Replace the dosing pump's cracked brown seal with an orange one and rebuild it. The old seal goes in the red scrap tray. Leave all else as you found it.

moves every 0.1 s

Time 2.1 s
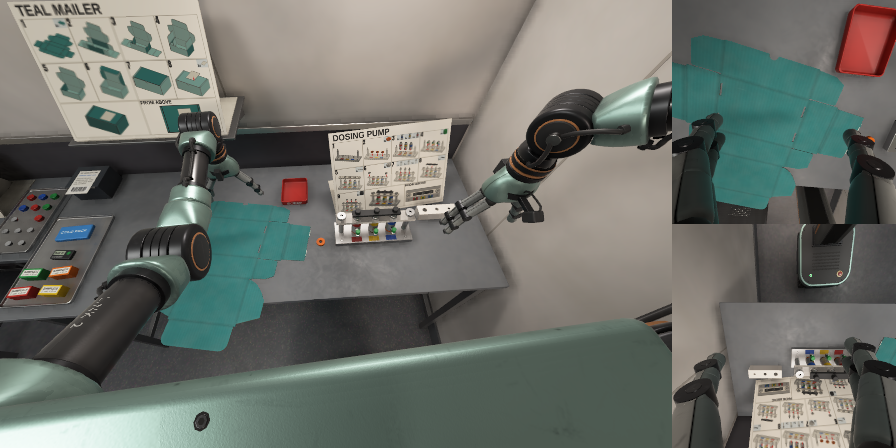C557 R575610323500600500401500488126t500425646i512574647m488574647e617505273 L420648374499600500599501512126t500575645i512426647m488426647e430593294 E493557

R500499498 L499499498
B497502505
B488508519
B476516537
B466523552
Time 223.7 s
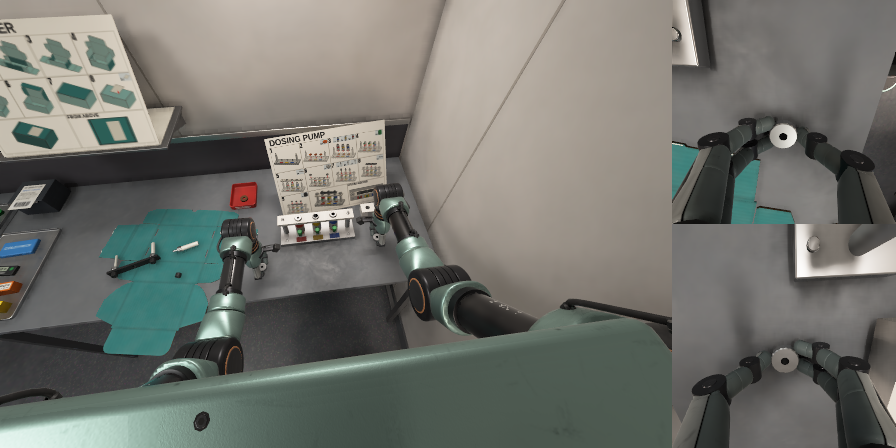C557 R535695362500600500487500599025t500478645i512519647m488521647e547616286 L436696333500600501513501401021t500520645i512482646m488483646e443624254 E493557

R500499499t500514496i500492497m500490497 Lm500513495
R500493499t500509497i500494498m500493498 L500492499i500514495m500514495
R500481500t500509497i500492498m500492498 L500480500
R499467500t500511496i500491497m500490497 L500466500
R498454500t500512496i500490497 L499454499
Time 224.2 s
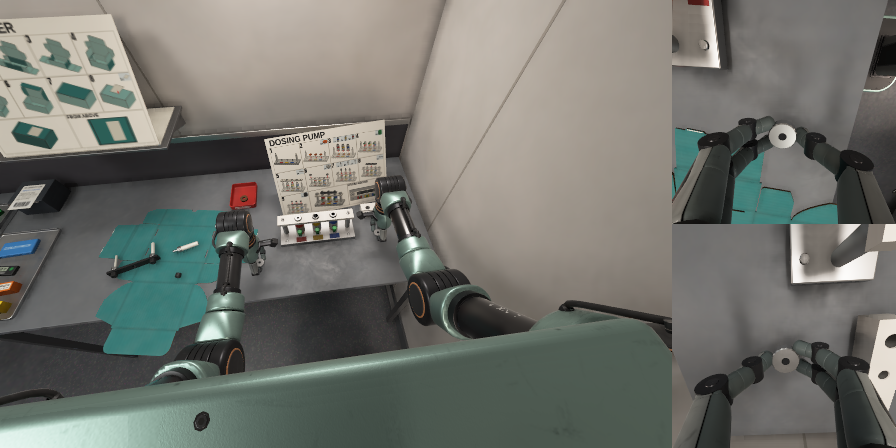C557 R535685362500600500487500599021t500481645i512518646m488519646e547617284 L436685333500600501513501401020t500519645i512482646m488483646e444624253 E493557

R496447501500495500500t500513495i500490496m500489496 L499449503500496500500
R492446503499487500500t500515494i500489496m500488496 L499449511499488500500
R484456507499476500500t500517493i500487495m500486495 L504459522499476500500
R474472512499463500500 L511474535500463500500
R469486514499455500500t500517493i500487495 L518486541500455500500
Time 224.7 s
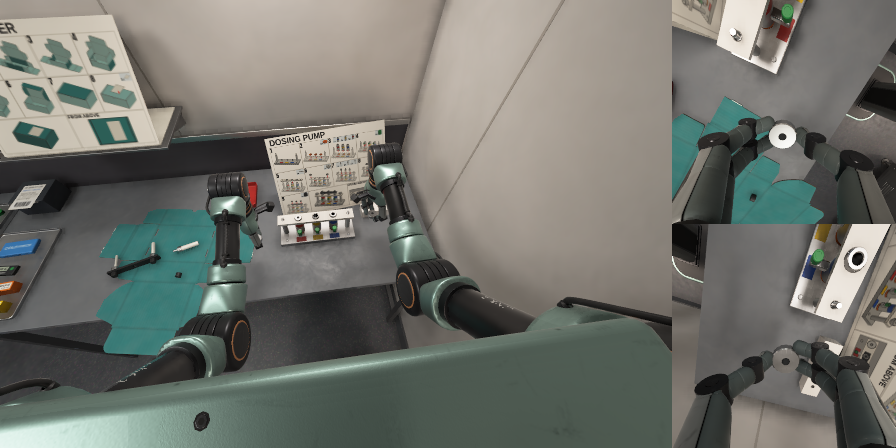C557 R526663367500600499445501584020t500481645i512518646m488519646e541613288 L439664345500600501555501416020t500519645i512482646m488483646e446619265 E493557

R469493513500454500500 L522493538500452500500
R470496511500454501500 L525496534500453500500
R472497510500456501500 L525496532501455500500
R475500510501460500500 L523497529501459500500
R480504508501468500500 L518502523501469500500
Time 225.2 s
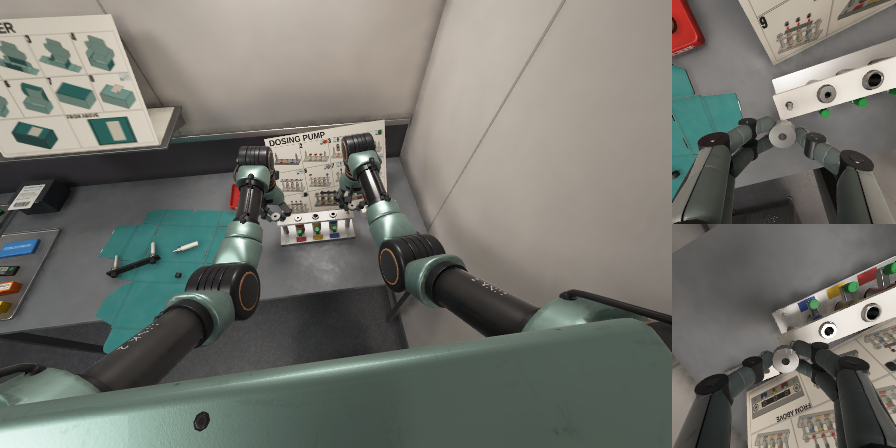C557 R511663373500600499402501518020t500481645i512518646m488519646e533604296 L452663364499600500598501482020t500519645i512482646m488483646e450606282 E493557

R487506504500480500500 L511505514501481500500
R495506500500492500500 L504505505501492499500
R500504498 L501503500
R501502498501500501500 L500500499501500500500
R501500498
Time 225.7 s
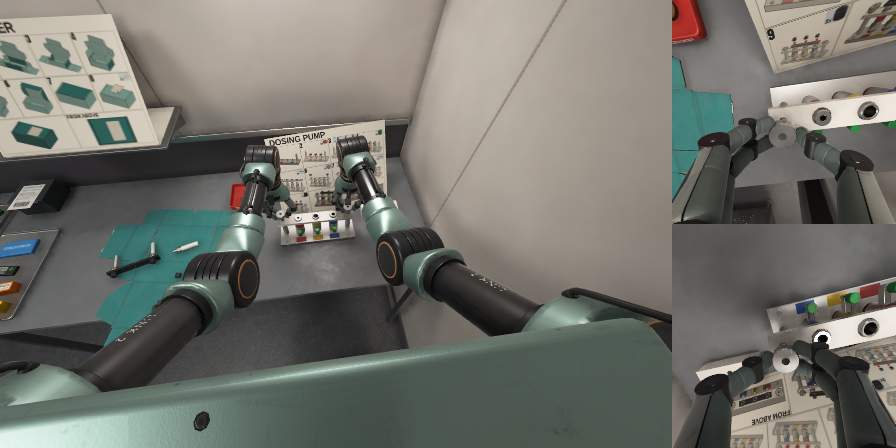C557 R508666374500600499400500506020t500481645i512518646m488519646e532601298 L454666367499600500600501494020t500519645i512482646m488483646e450602287 E493557

hold
hold
hold
hold
hold
R501498497 L499498497
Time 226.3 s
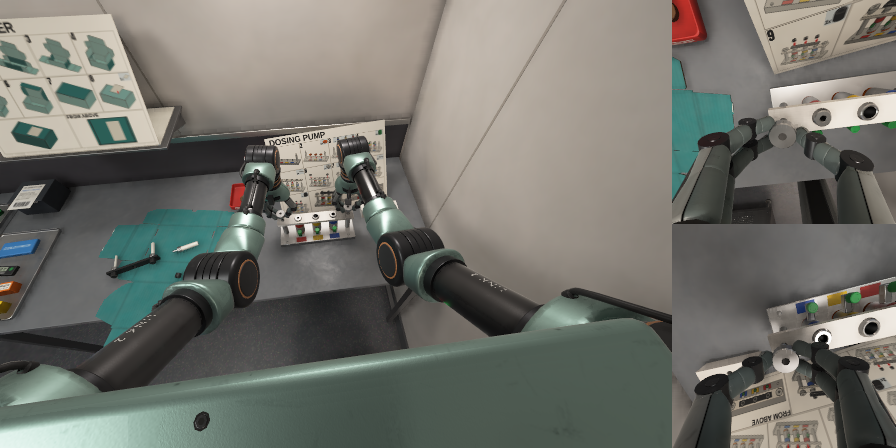C557 R508666374500600500400500506020t500481645i512518646m488519646e532601297 L454666367499600501600501494020t500519645i512482646m488483646e450602286 E493557

hold
R500498498
hold
hold
L500499498
R500500498 L500500498
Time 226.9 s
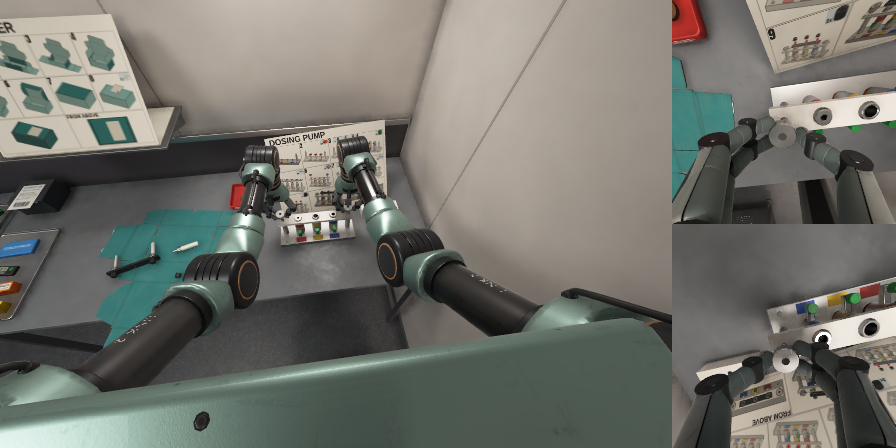C557 R508666374500600499400500506020t500481645i512518646m488519646e532602297 L453666366499600501600501494020t500519645i512482646m488483646e450602286 E493557

R500502498 L500502498
R500503498 L500503498
R501503499 L500504498
R501503499 L500504499
R500504499 L500503499
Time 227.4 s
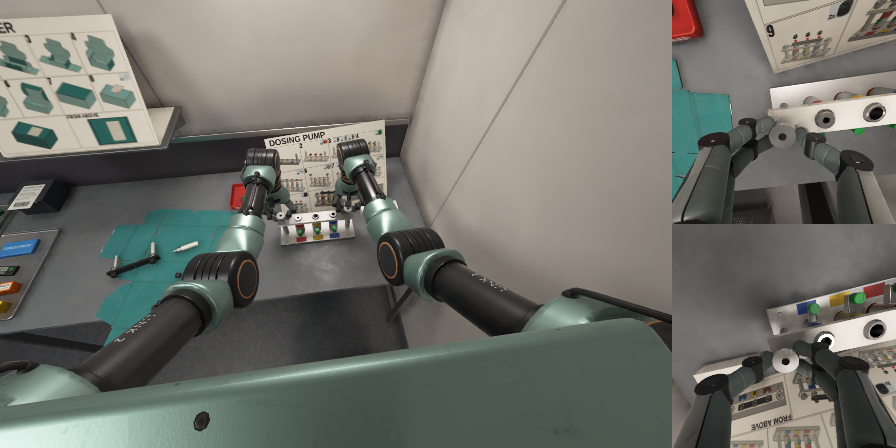C557 R508668374500600500400500506020t500481645i512517646m488519646e532601298 L453668367499600501600501494020t500519645i512482646m488483646e450602287 E493557

R500504498 L500503498
R499503498 L499504498
R499501499
hold
L498499498
hold
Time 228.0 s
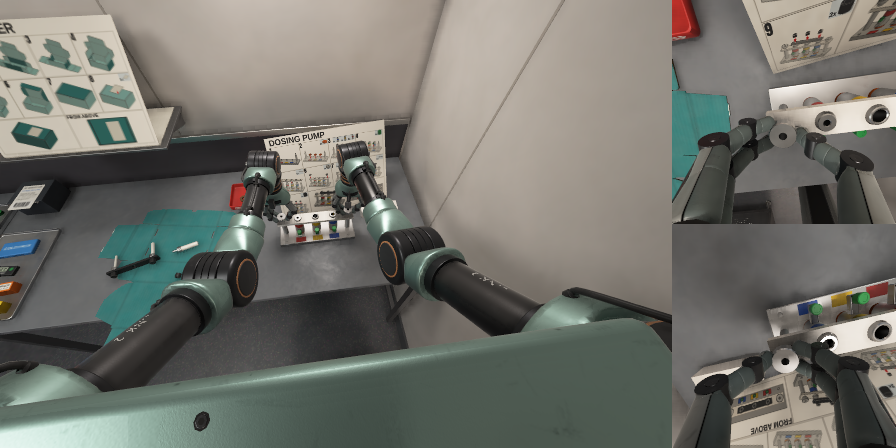C557 R508670374500600499400500506020t500481645i512517646m488518646e532601298 L453670367499600501600501494020t500519645i512482646m488483646e449602287 E493557

R499500499500502500500i500489496m500487496 L498499498500502500500
R499500498501512499500t500515494i500490496m500489496 L499500498499512500500t500484494i500512496m500511496
R499500498501524499500t500514495i500491497m500490497 L499500498499524500500t500486495i500511497
R499500498501537500500t500513495 L499500498500537500500t500487495i500510497m500510497
R499500497500547500500t500512495i500492497m500491497 L499501497500547500500m500509497
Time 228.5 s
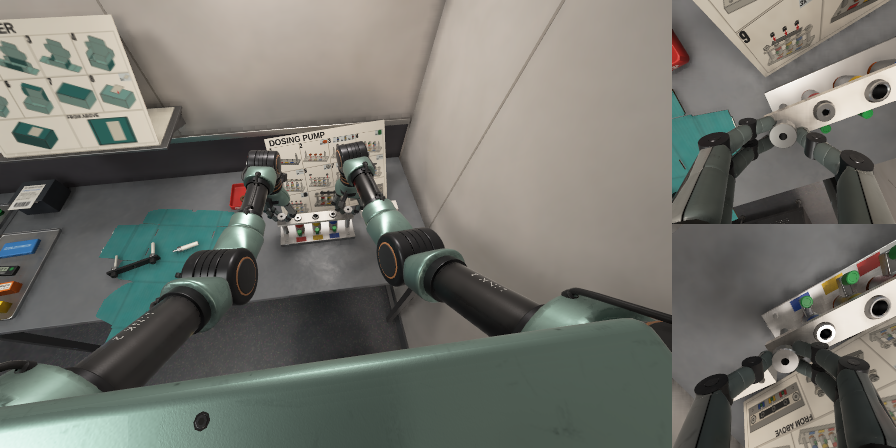C557 R508670374500600500408500539020t500481645i512517646m488518646e531602297 L453670367499600500592501460020t500520645i512482646m488483646e449601288 E493557

R499500497500549500500t500512496i500493498 L499501497500549500500t500487495i500509497
R499500497500550500500m500491497 L499501497500550500500t500488496
R499500497500550500500t500511496 L499500497500550500500m500508497
R499501498500551500500 L499500498499551500500
R499501498500550500500 L499500498499550500500
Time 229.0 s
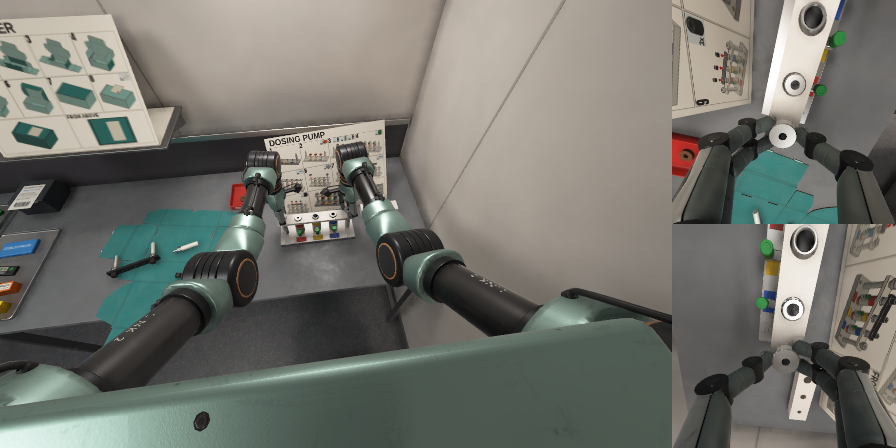C557 R508670374501600500477500597020t500481645i512518646m488519646e531601297 L453670366500600501523501403020t500520645i512482646m488483646e449601287 E493557

R499500498501550501500 L498500497500550500500
R499501498501550501500 L498500498500551500500t500489496
R499501498500550500500 L498501498499550500500
R499500498499550500500 L498501498499549500500
R499500498500549500500 L498501498500549500500
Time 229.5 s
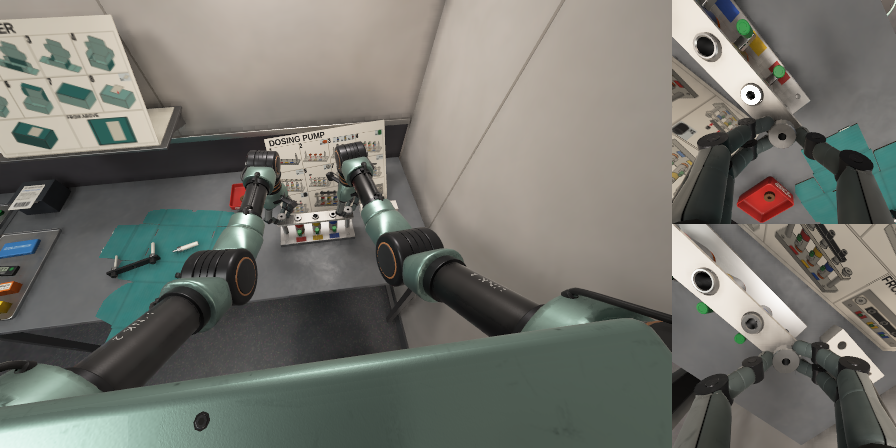C557 R508670374500600501565500576020t500481645i512518646m488519646e531601298 L452670367500600500435500424020t500519645i512481646m488482646e449601288 E493557

R499500498500550500500 L498501498500551500500
R499500498500547500500 L498501498500547500500
R499500498500530501500 L498501498499529500500
L498501497499511500500
hold
